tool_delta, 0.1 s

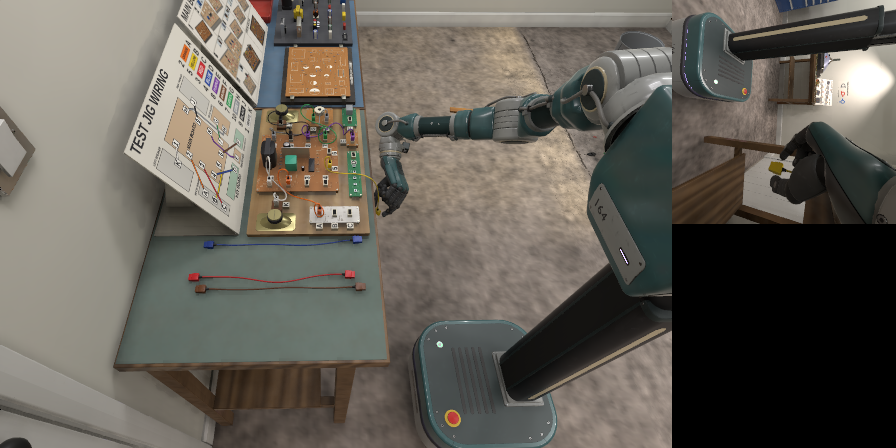R 136 888 674, -53 69 -50, 65 -5 -76, 14, tips 15 26 125, 15 68 126, 6 43 74, -10 40 66, -22 39 59. Base. Camera 1550, 1 82 57, 100 -1 0

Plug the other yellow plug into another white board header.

R500500501500500500499t500499500i500501500m500501500r500500500l500500500 B500500500
